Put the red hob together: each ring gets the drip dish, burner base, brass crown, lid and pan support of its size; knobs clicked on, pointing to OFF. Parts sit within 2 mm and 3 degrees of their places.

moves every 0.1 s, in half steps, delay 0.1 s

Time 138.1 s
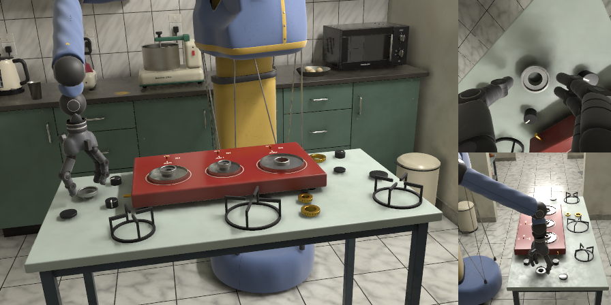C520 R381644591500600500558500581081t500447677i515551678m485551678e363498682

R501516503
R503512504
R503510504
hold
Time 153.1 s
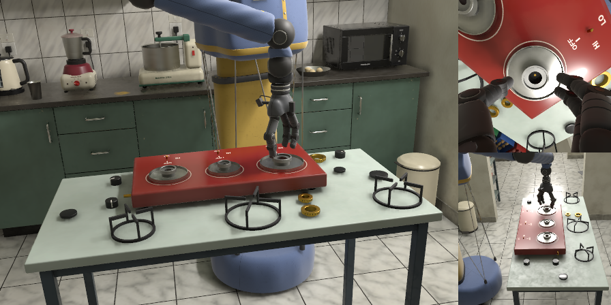C520 R538626608500600500558500581081t500447677i515551678m485551678e439498622

R506478510t500499500i500501500
R516476520500496500500t500499500m500501500
R529480535499492502500
R542488551499490502500e541496489
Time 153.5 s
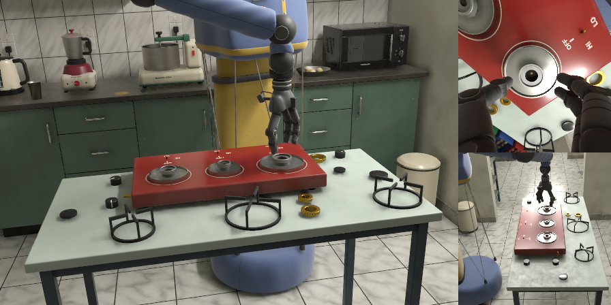C520 R539623610500600500558500582083t500447677i515552678m485552678e439497622

R553492562502490501500e551498487
R558494569502490501500e553504486
R557494571500490500500e557508488
R557496571500490500500e559510489
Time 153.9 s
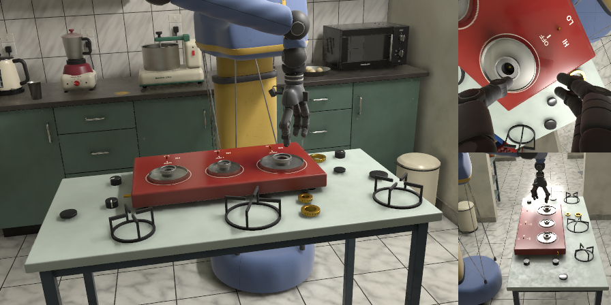C520 R551621623499600500551500586083t500446677i515552678m485552678e450496619

R559492567500490500500e566492489
R557500571500490500500e578476488
R558496569500490500500e577478490
R554504567502490501500e569500495
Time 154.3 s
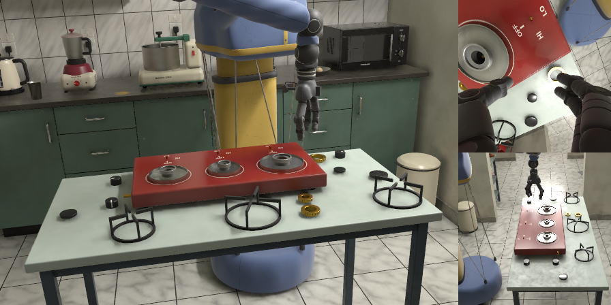C520 R563621637499600499544501590083t500446677i515552678m485552678e465494616

R552514566502492501500e566518496
R541538553500492500500e556534499
R528566541500490500500e538554501
R517570519501492498500e523552504
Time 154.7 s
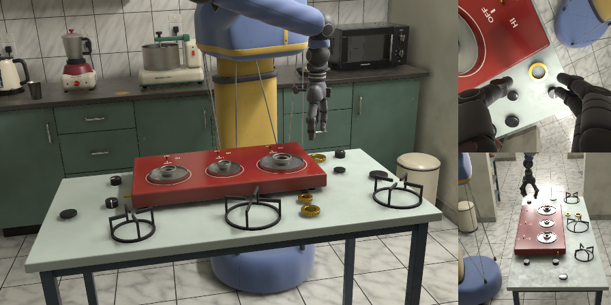C520 R572625648499600500539501592083t500446677i515552678m485552678e481497615

R506572510
R501558503
R499542502
R500528500
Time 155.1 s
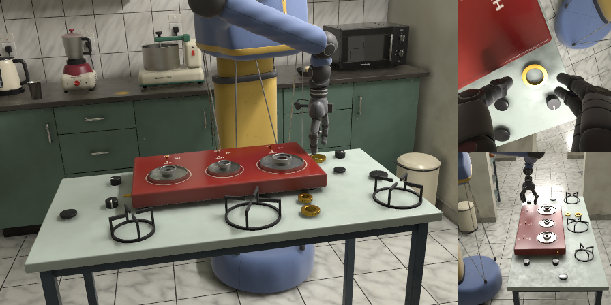C520 R574641650499600501536500593083t500446677i515552678m485552678e485507615

R501516503
R501506503
hold
hold
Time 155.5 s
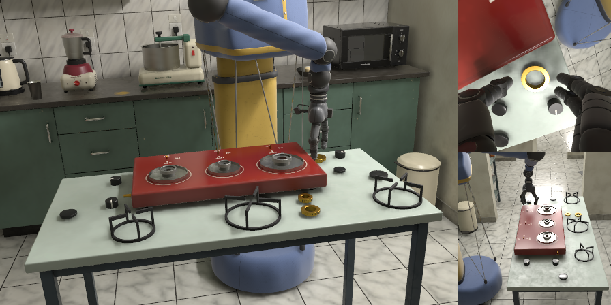C520 R574644650499600500536500593083t500446677i515552678m485552678e485510616

R501498503
R501502503
R503506504
R503508504
R501508503
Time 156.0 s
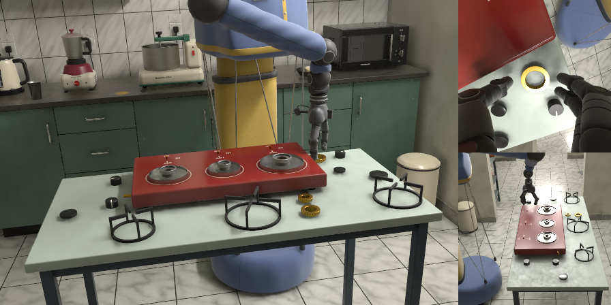C520 R575645650499600500536500593083t500446677i515552678m485552678e485511616

R501508503
R501510503
R501510503
R501510503
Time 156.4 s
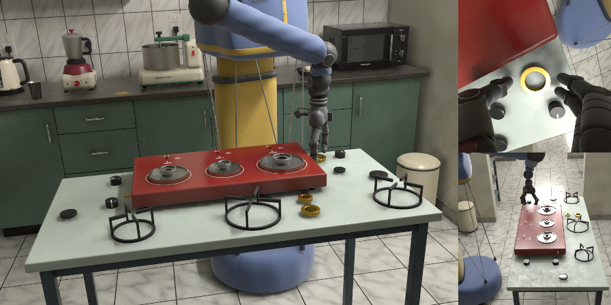C520 R575648650499600500536500593083t500446677i515552678m485552678e486513616

R501510503
R503510504
R501508503
R502508501
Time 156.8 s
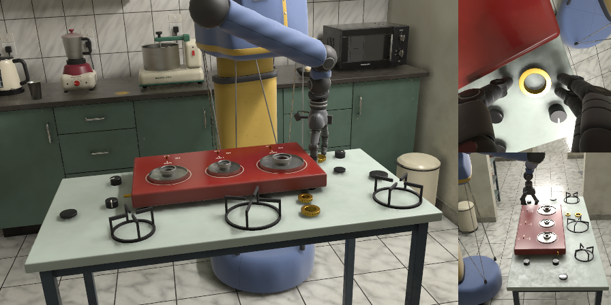C520 R575651650499600501536500593083t500446677i515552678m485552678e486515616

R501498503
R501496503
hold
hold
